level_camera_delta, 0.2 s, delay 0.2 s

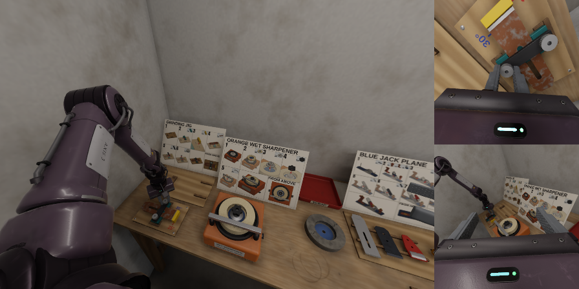R 377 255 175, -67 19 72, 74 24 62, 110. L -259 676 464, 0 100 0, -87 0 -49, 23. Base. Camera 723, 0 58 81, 100 0 0

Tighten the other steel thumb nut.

R500500500500500500500 L501500499500498500515 B500500500
